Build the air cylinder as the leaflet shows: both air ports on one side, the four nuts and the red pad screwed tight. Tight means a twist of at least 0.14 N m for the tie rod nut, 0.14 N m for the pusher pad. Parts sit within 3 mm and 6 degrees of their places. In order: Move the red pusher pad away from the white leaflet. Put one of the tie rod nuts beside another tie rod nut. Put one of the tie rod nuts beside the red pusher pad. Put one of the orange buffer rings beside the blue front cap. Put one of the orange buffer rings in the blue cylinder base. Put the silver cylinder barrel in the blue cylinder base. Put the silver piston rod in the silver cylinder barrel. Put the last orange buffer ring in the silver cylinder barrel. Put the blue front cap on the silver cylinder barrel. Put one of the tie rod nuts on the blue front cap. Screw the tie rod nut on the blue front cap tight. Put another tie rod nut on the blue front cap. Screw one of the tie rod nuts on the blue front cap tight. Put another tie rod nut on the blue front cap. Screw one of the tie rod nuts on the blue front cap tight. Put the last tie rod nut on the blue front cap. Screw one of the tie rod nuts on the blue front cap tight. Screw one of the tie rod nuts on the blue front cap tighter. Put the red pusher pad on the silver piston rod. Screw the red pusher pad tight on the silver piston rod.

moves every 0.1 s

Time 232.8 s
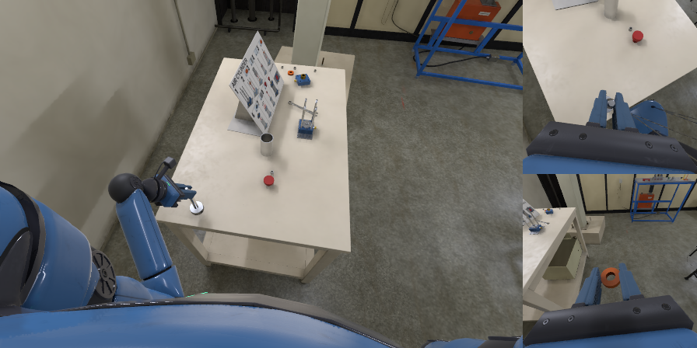C557 R678658281516545588598486490033e590647233 L444677345542582539568500427016e452654253 E511557

E494499
E474498
E443495
E410492
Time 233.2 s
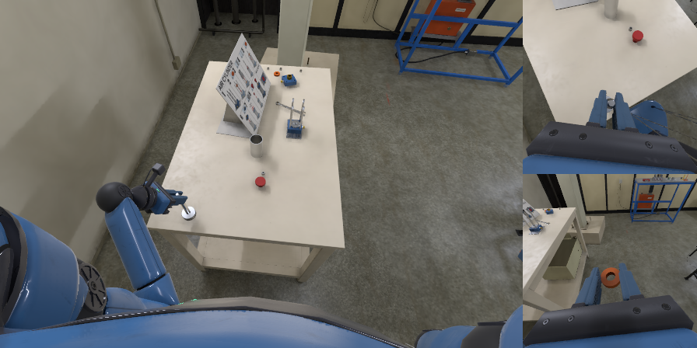C557 R672658298507545589599486499033e590648242 L433677339538582543575500434016e450654248 E505557

E383489
E367488
E364487
E374488
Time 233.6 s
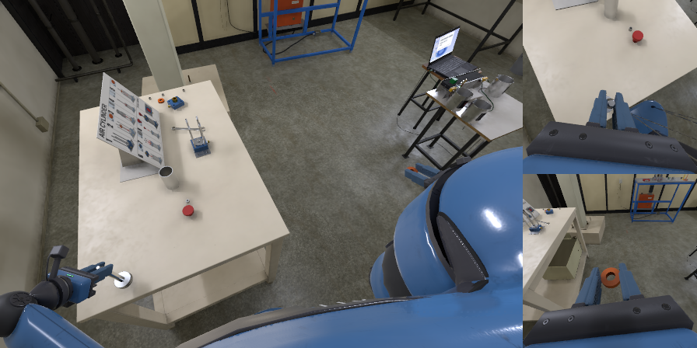C554 R613658377459545580585486551033e572649286 L388678287509582557599500483016e450655219 E474554

E397491
E430494
hold
hold
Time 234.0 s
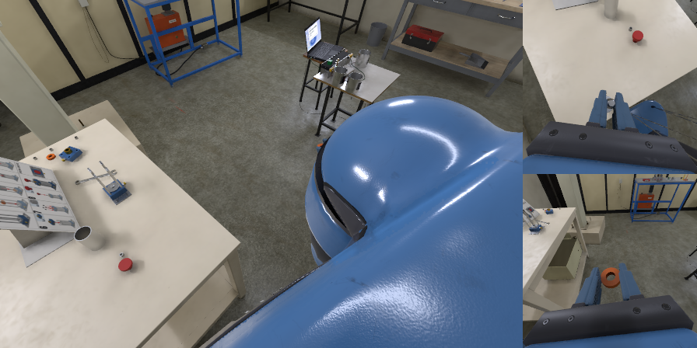C552 R554659407433545560561486578033e548649307 L376679242488582556598500520016e458655200 E453552

hold
hold
hold
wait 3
B499498502
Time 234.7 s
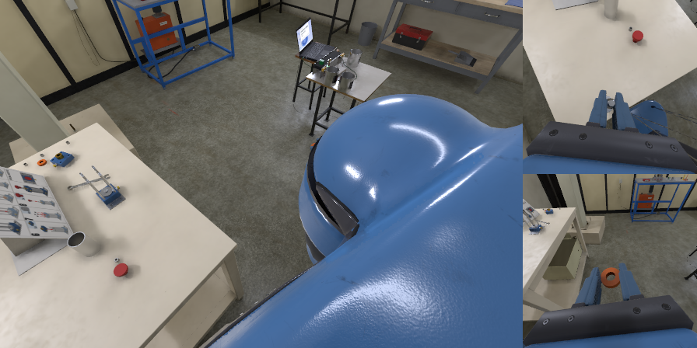C552 R551659408432545559559486579033e547649308 L376679240487582556598500521016e459655200 E452552

B498496505
B498494507
B497493509
B496491512
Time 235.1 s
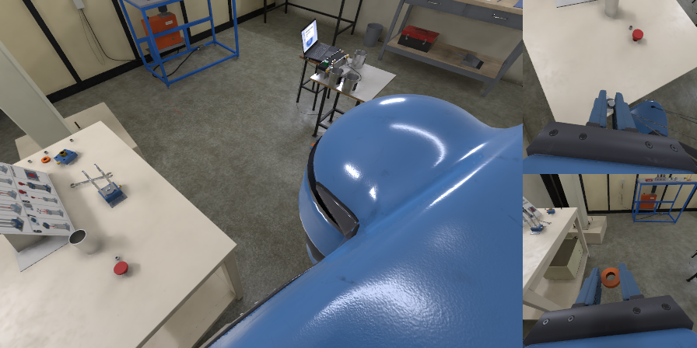C552 R551659408432545559559486579033e547649307 L376679240487582556598500521016e458655200 E452552

B496489515
B495486517
B494485518
B493483521
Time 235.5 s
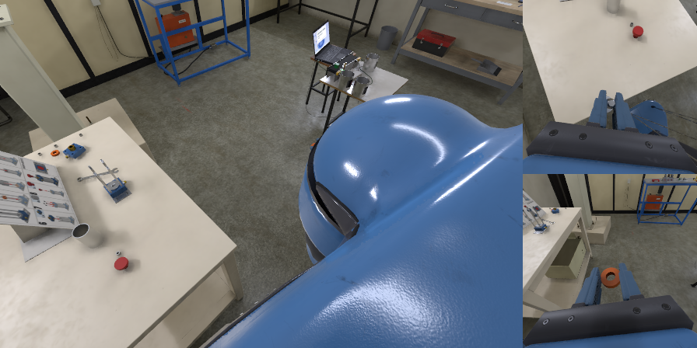C552 R551659408432545559559486579033e547649307 L376679240487582556598500521016e458655200 E452552

B493482523
B492480526
B491478528
B491476530
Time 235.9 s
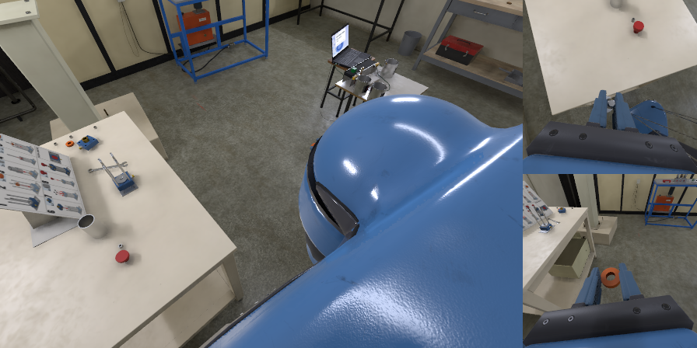C552 R551659408432545559559486579033e547649307 L376679240487582556598500521016e457655200 E452552

B491474531
B490473534
B489472536
B488470538
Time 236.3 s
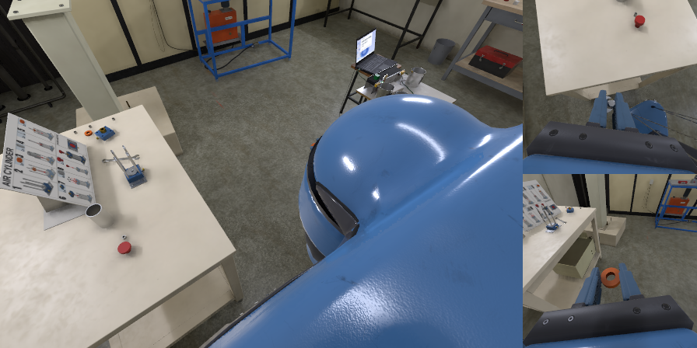C552 R551659408432545559559486579033e547649306 L376679240487582556598500521016e457655200 E452552

B488468539
B488467541
B487466543
B486464545
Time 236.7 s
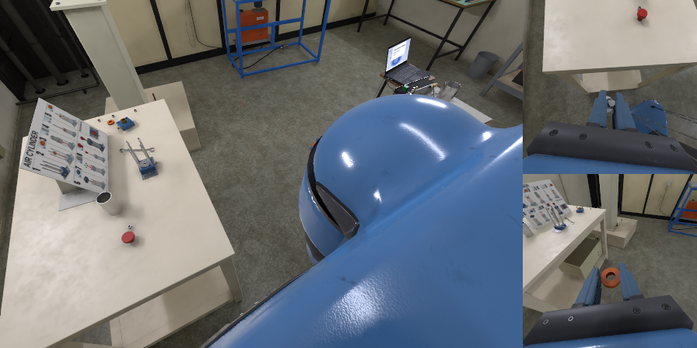C552 R551659408432545559559486579033e547649306 L376679240487582556598500521016e456655200 E452552

B486463546
B486462548
B486461549
B485459550
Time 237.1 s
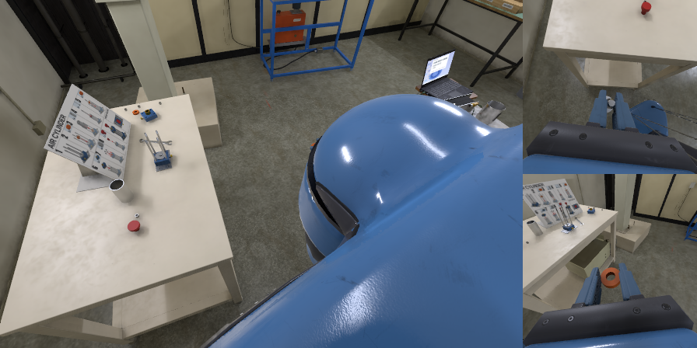C552 R551659408432545559559486579033e546649306 L376679240487582556598500521016e456655200 E452552

B485458551
B485458553
B485457554
B484456555
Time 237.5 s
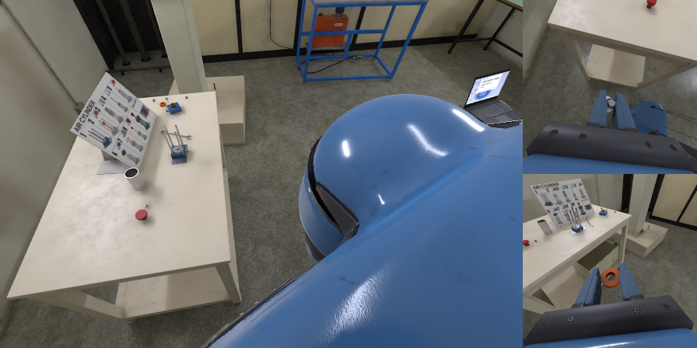C552 R551659408432545559559486579033e547649308 L376679240487582556598500521016e459655200 E452552

B484455556
B484455556
B483454557
B483454558
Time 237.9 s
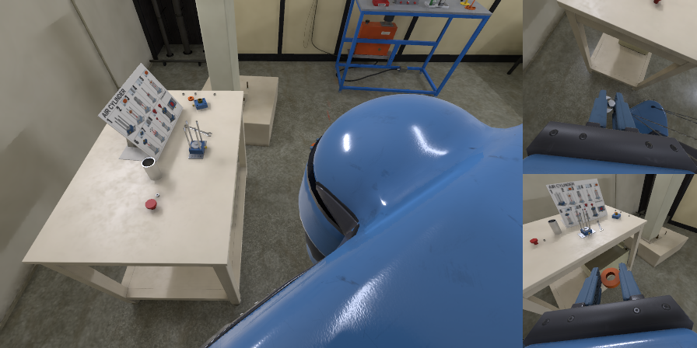C552 R551659408432545559559486579033e546649306 L376679240487582556598500521016e456655200 E452552

B483453558
B483453558
B483453559
B484453560
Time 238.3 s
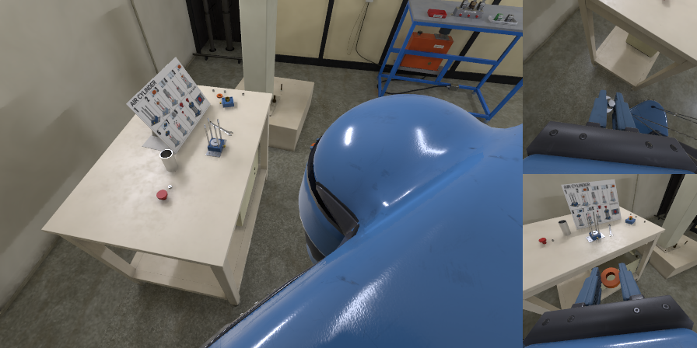C552 R550659408432544559559486579033e546649306 L376679240487582556598500521016e455655200 E452552

B483452559
B483452559
B483453559
B483453559
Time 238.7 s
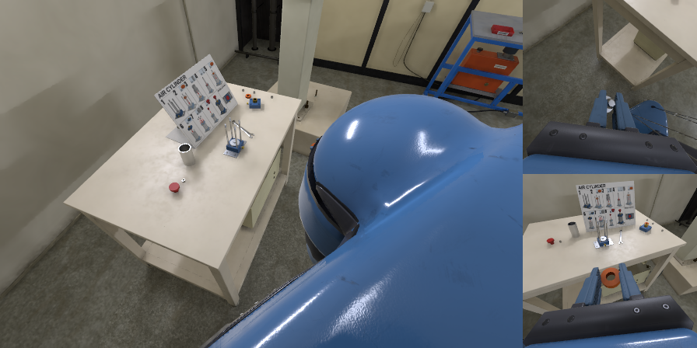C552 R550659408432545559559486579033e547649308 L376679240487582556598500521016e459655200 E452552

B483453558
B484453558
B484454558
B483454558
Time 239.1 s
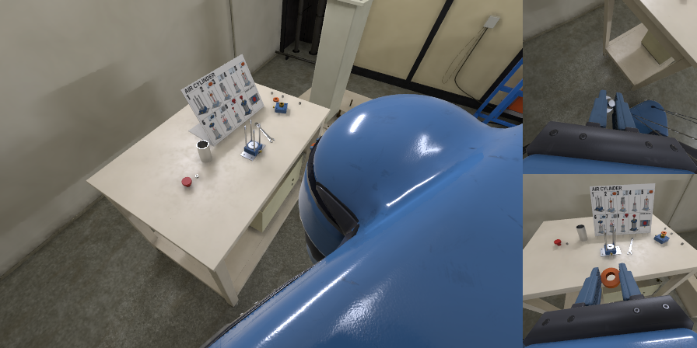C552 R551659408432545559559486579033e546649306 L376679240487582556598500521016e455655200 E452552

B483454557
B484455555
B484456555
B484457554
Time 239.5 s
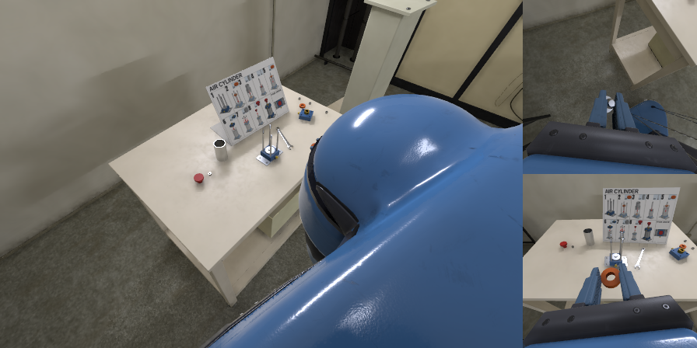C552 R550659408432544559559486579033e547649308 L375679240487582556598500521016e458655200 E452552

B485458553
B485459552
B485459550
B486460549
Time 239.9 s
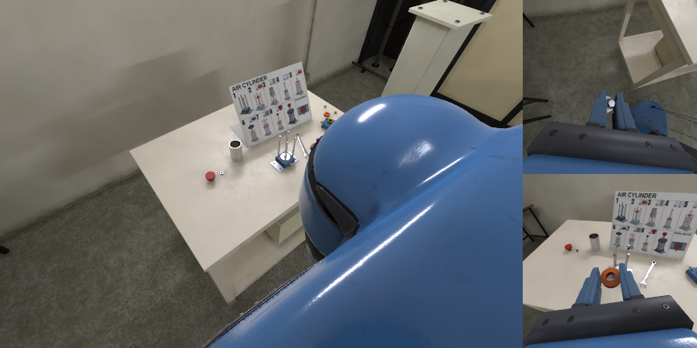C552 R551659408432545559559486579033e546649306 L376679240487582556598500521016e456655200 E452552

B486462548
B486463546
B486464545
B487465544
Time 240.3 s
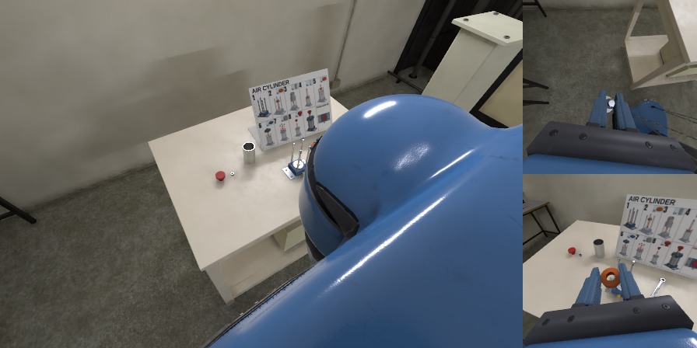C552 R550659408432545559559486579033e546649306 L376679240487582556598500521016e456655200 E452552

B488467542
B488468539
B489470538
B489471536
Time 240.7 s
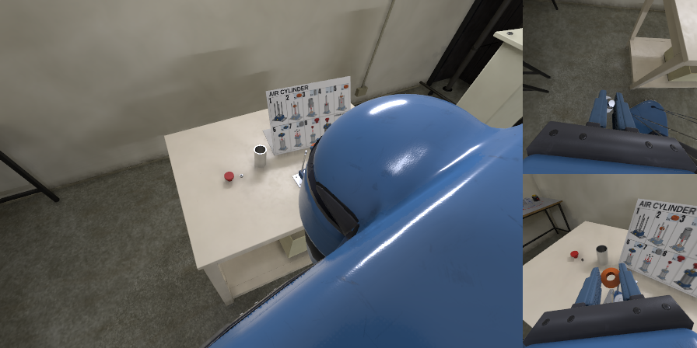C552 R550659408432544559559486579033e546649306 L375679240487582556598500521016e457655200 E452552

B490473534
B490475532
B491476530
B491478528
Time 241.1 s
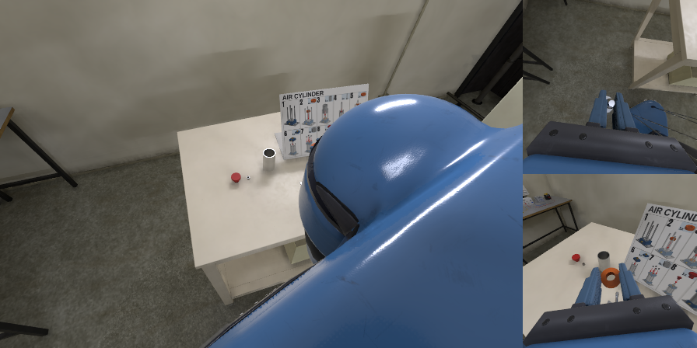C552 R551659408432545559559486579033e547649307 L376679240487582556598500521016e457655200 E452552

B492479526
B492481524
B493483522
B494485519
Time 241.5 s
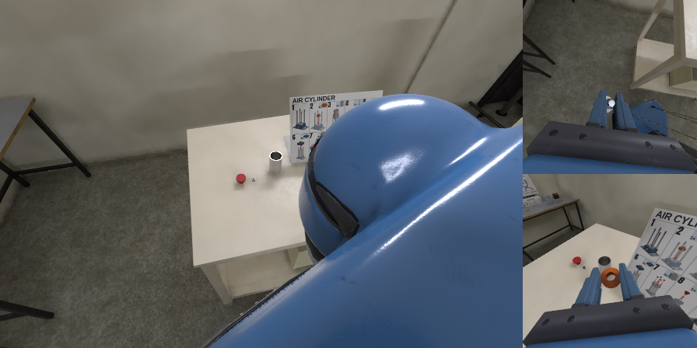C552 R550659408432545559559486579033e546649307 L375679240487582556598500521016e457655199 E452552

B495487516
B495489514
B496490513
B497492510
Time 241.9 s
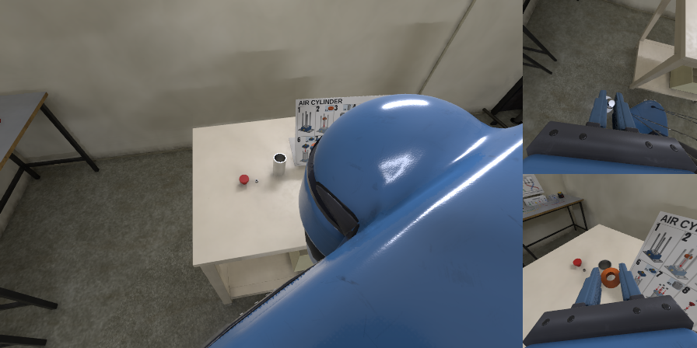C552 R551659408432545559559486579033e547649307 L376679240487582556598500521016e458655200 E452552

B498494507
B498496505
hold
hold
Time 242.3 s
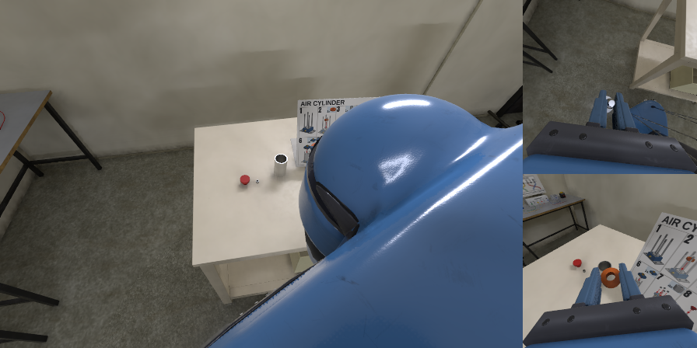C552 R550659407432545559559486579033e547649308 L376679240487582556598500521016e458655199 E452552

hold
hold
hold
hold
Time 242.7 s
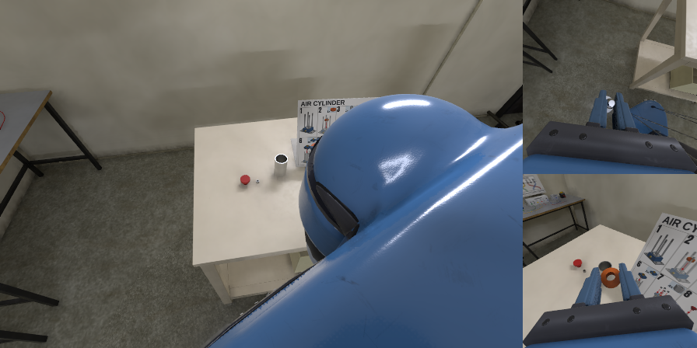C552 R551659408432545559559486579033e547649308 L376679240487582556598500521016e459655200 E452552

R511505491498500501500
R522511480496500502500
R529514471494499503500
R532516465493499503500
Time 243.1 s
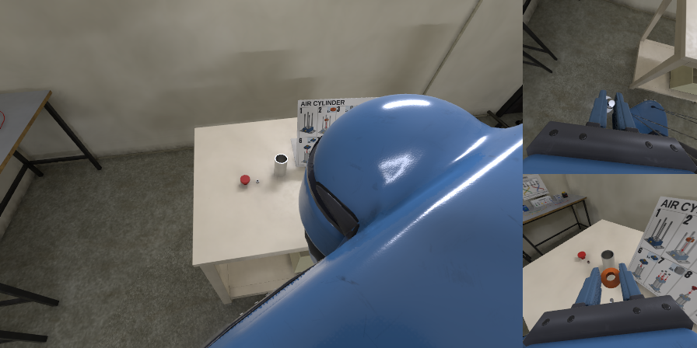C552 R559663400431546556559492580033e550649305 L376679240487582556598500521016e459655200 E452552

R528515467494499503500
R521514473495500503500
R511514485
R503513495
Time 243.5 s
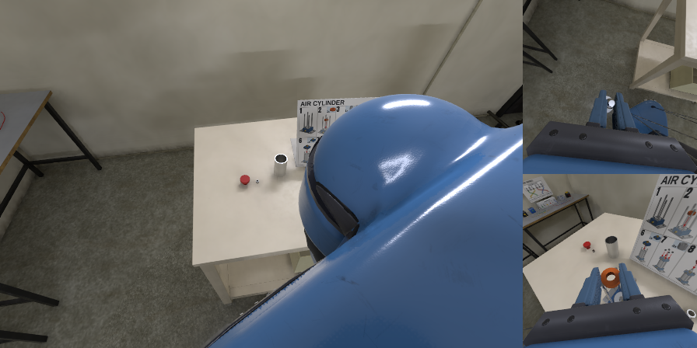C552 R568671388429546553559500580033e552650303 L376679240487582556598500521016e459655200 E452552

R501509499
R501504500
R501501500
hold
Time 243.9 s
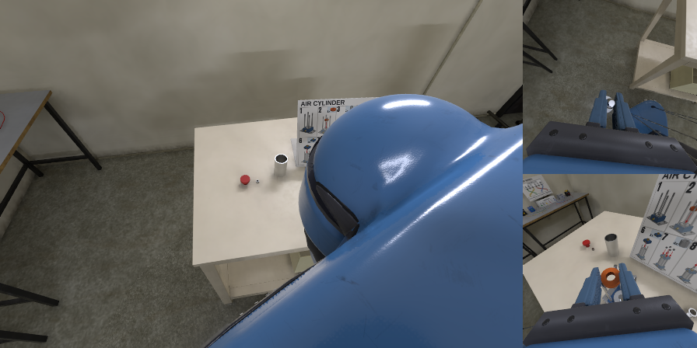C552 R568672388429547553559500580033e552650302 L376679240487582556598500521016e459655200 E452552

hold
R501500502500499500500
R502500505
R503500506
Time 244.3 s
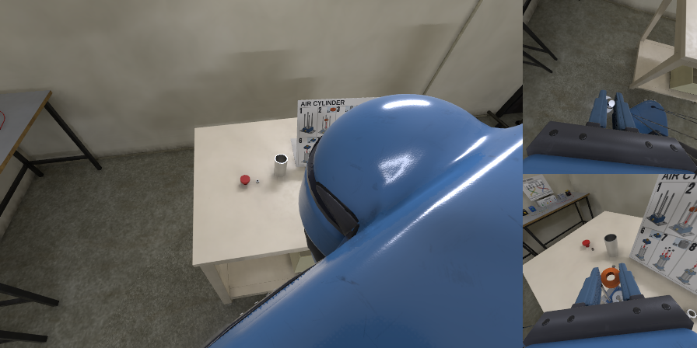C552 R569672390429547552559500581033e553649303 L376679240487582556598500521016e459655200 E452552

R503503506
R502514503
R501525501
R501530500
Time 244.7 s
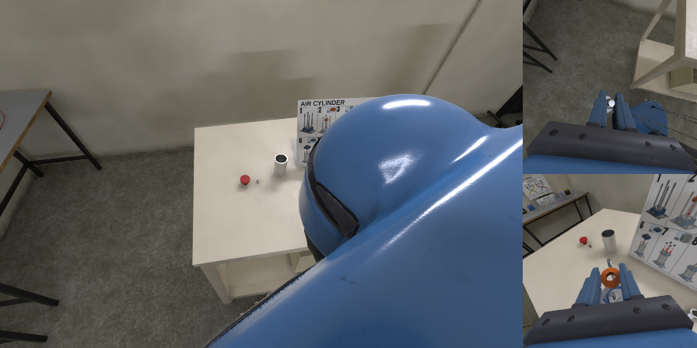C552 R569679391428547552559500581033e554648305 L376679240487582556598500521016e459655200 E452552

R501532499
R501534499
R501533500
R500527500
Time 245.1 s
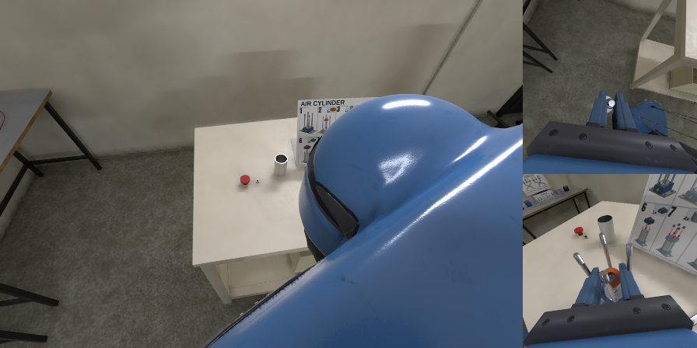C552 R570693391428546552559500581033e556647306 L376679240487582556598500521016e459655200 E452552

R500520500
R500514500
R500509500
R500505500
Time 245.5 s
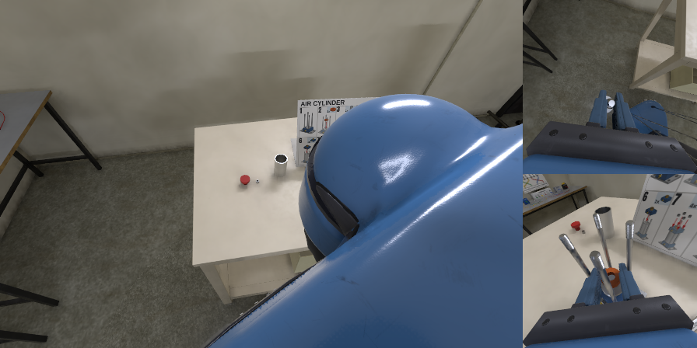C552 R569701391429547552559500581033e557646308 L376679240487582556598500521016e459655200 E452552

hold
hold
hold
R500503500
R500507500
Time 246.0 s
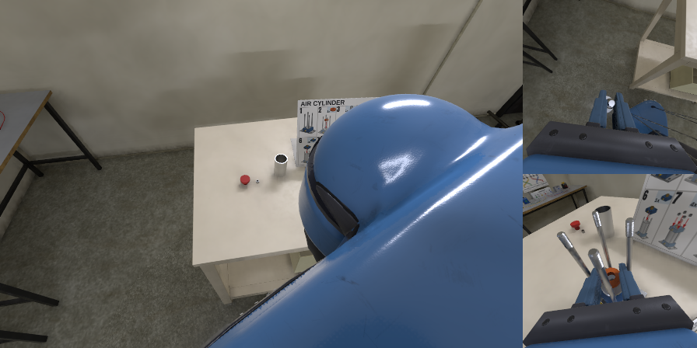C552 R569701391429547552559500581033e557646308 L376679240487582556598500521016e459655200 E452552

R501509500
R501509500
R500508499
R500508499
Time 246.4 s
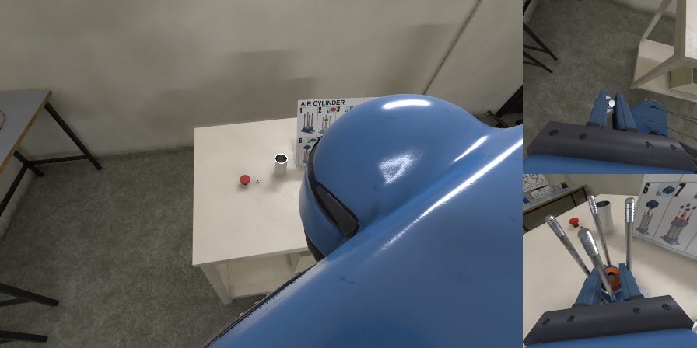C552 R569705391428547552559500581033e559645309 L376679240487582556598500521016e459655200 E452552

R501506500
hold
hold
hold
R500502500499500500514
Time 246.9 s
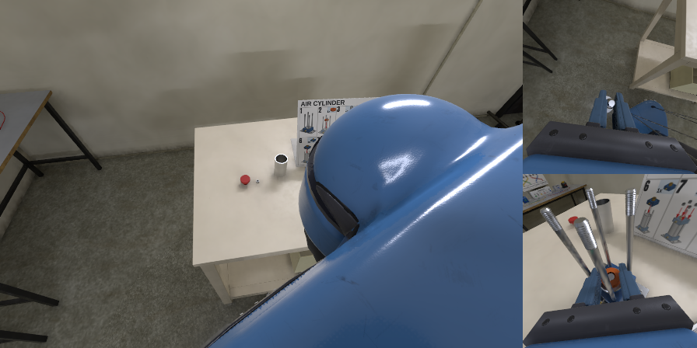C552 R570706391428547552559500581033e560645310 L376679240487582556598500521016e459655200 E452552

R500502500500500500505
hold
hold
hold
hold
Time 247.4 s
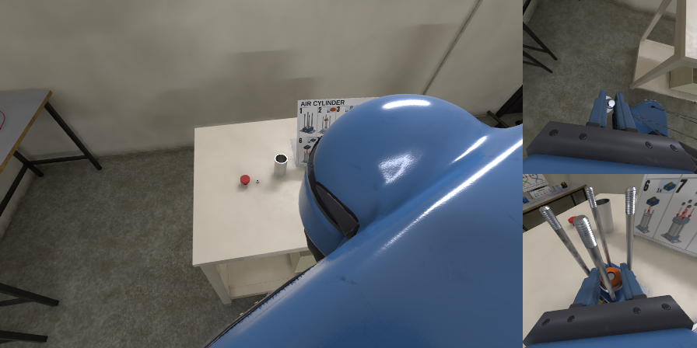C552 R569706391428546552559500581037e560645310 L376679240487582556598500521016e459655200 E452552

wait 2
R503499498
R508496495
R514492490
R520488486
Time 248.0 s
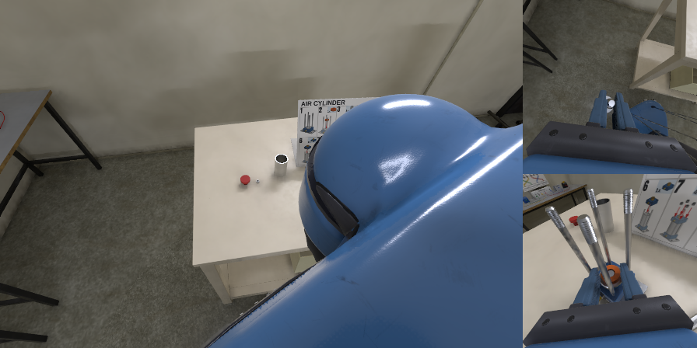C552 R572705388428547552559500581037e561645308 L376679239487582556598500521016e459655199 E452552

R521488485
R517490487500500500500
R511494492
R504498498
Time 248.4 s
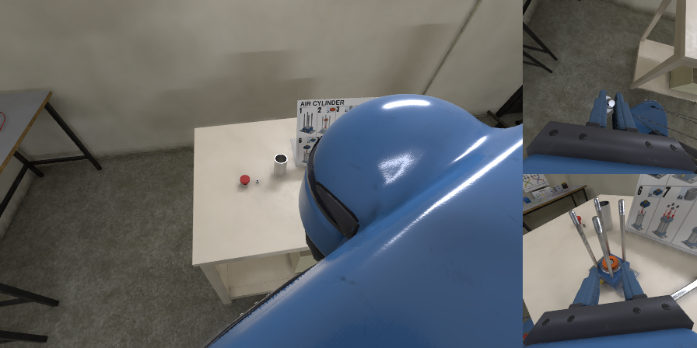C552 R579701384429547552559500581038e562645307 L376679240487582556598500521016e458655200 E452552

hold
hold
hold
R508492494500497497540
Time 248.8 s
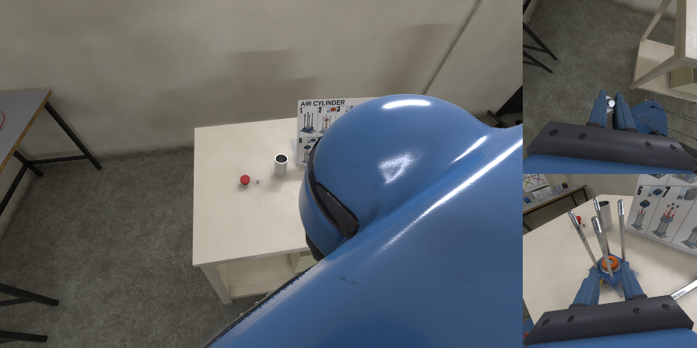C552 R580701383429547552559500581038e563644307 L376679240487582556598500521016e459655199 E452552

R515483491500492494540
R517474499500485488540
R516467510500480482540
R513461521498479480533
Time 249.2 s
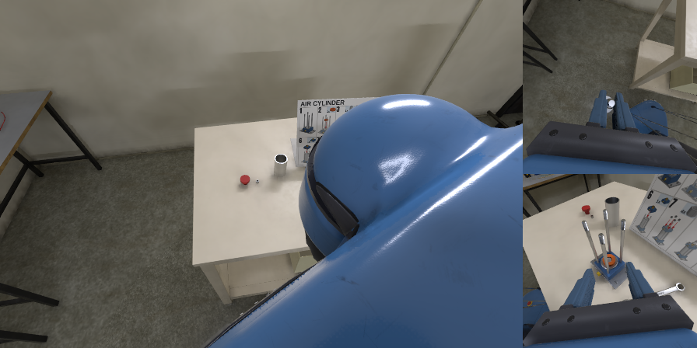C552 R586690384429560537540490591064e567641312 L376679240487582556598500521016e459655200 E452552

R508459529496480480500
R499461535494484481500
R488465538493489482500
R473476537492492483500
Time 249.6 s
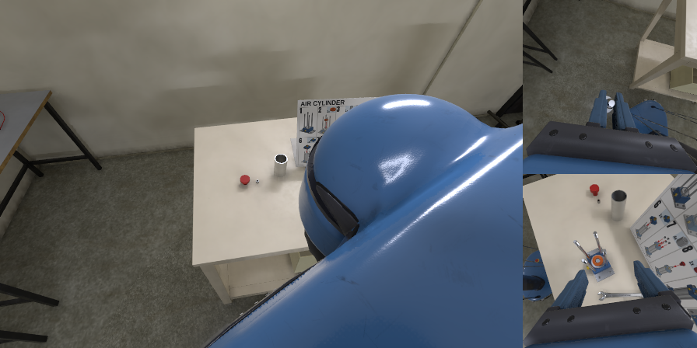C552 R587675396441579517516490598082e568631328 L376679240487582556598500521016e459655200 E452552

R462487533492493485500
R454497527493493487500
R449502522494493488500
R447506519495493489500
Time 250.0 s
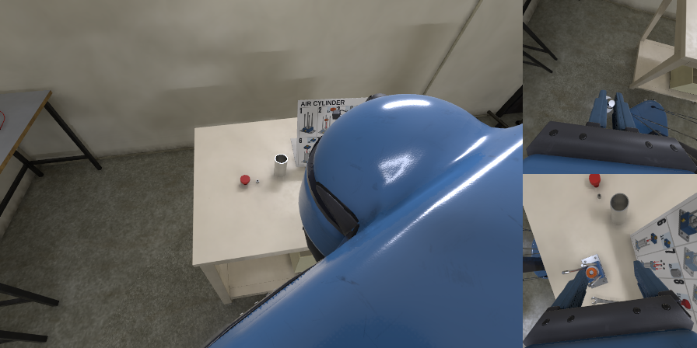C552 R566671411462592500502501600082e556628339 L376679240487582556598500521016e459655200 E452552

R446507517496492490500
R446509517498491490500
R447511517501490489500
R449516517504489488500
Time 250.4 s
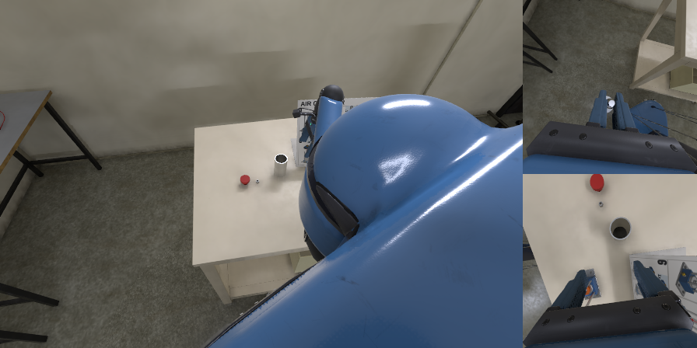C552 R542675418479597492488505599082e540627345 L376679240487582556598500521016e459655200 E452552

R453521516506489488500
R463525512506489488500
R474528508505491489500
R487526504504495493500
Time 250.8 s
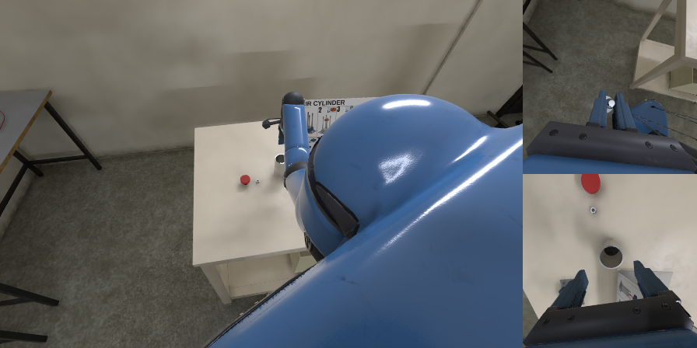C552 R525686424498600498473501596082e528628345 L376679240487582556598500521016e459655200 E452552

R497520501502498498500
R501511499
hold
hold
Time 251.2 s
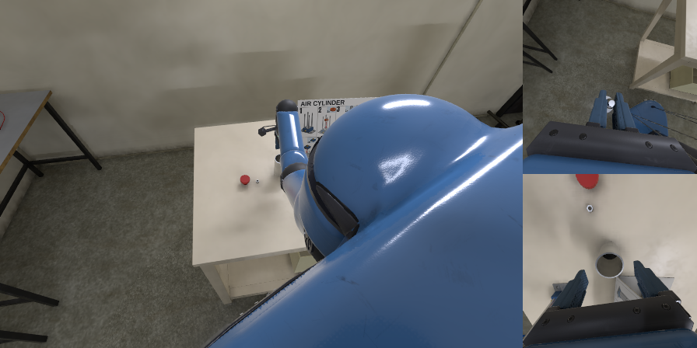C552 R524692424500600500471500596082e526629345 L376679240487582556598500521016e459655200 E452552

hold
R499510500
R499521499
R499525499
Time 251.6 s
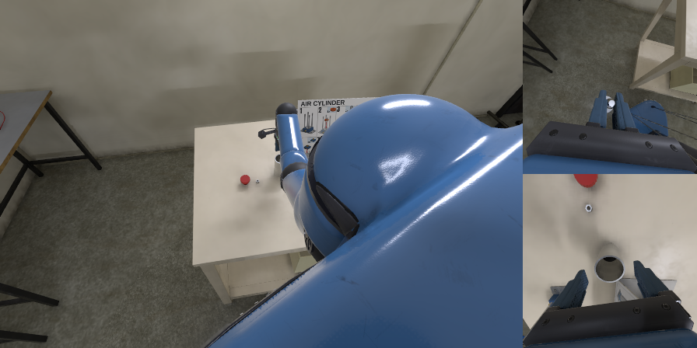C552 R524695424500600500471500596082e527628345 L376679240487582556598500521016e459655200 E452552

R499523500500499500500
R499518500
R500513499
R500506499
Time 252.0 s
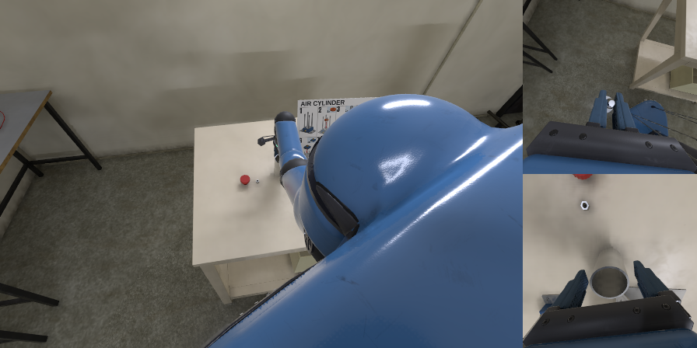C552 R523705424500600499470501596082e526626347 L376679240487582556598500521016e459655199 E452552

hold
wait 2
R501500500500500500460
R501500500500500500460
R500500500500500500460
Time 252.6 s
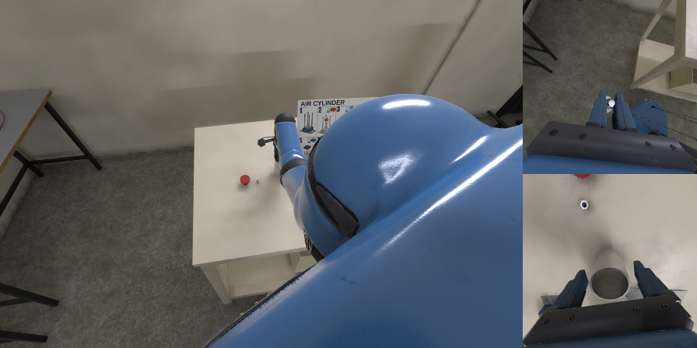C552 R523705424500600500470500596082e526626347 L376679240487582556598500521016e459655200 E452552

R500500499
R500500499500500500460
R500500500500500500460
R500499500500500500460
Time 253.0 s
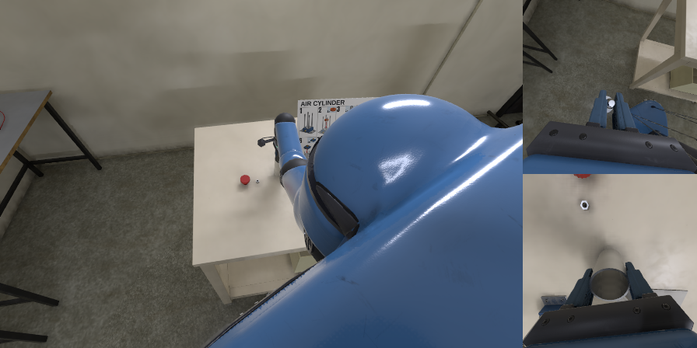C552 R523705424500600499470500596055e526626347 L376679240487582556598500521016e459655200 E452552

R501499500500500500490
R501500500500500500490
R500500500500500500490
hold
hold
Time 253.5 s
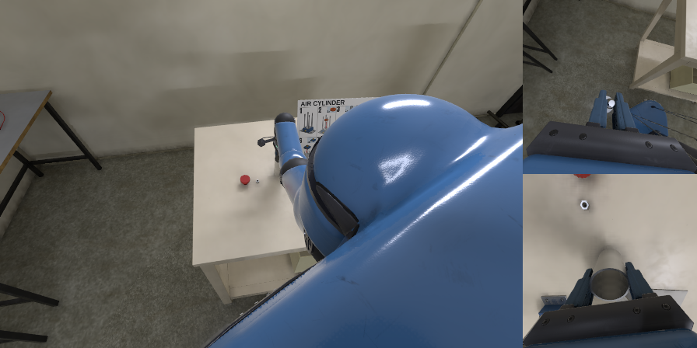C552 R523705424500600499470501595055e526626347 L376679240487582556598500521016e459655200 E452552

hold
hold
R500484500 L501495515500503499500
R497468499501498500500 L502490532499506498500
R482460496501490500500 L502485544499508498500
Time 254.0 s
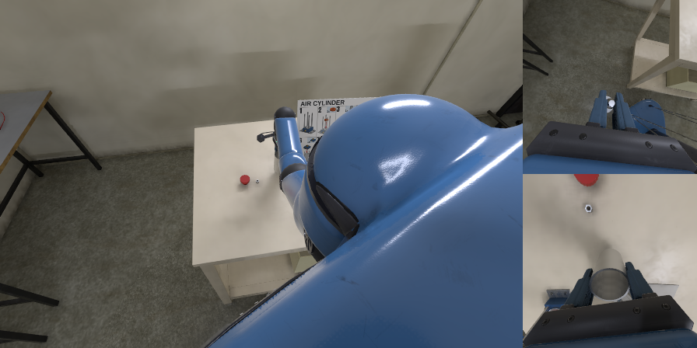C552 R522696424500600500467500594055e526629344 L376676249493583555599499516016e455655200 E452552

R466459491500481500500 L502482552499508498500
R454463487499479500500 L501481556499508498500
R448469483499481500500 L501480557500508499500
R445473481500483500500 L503479558501507500500
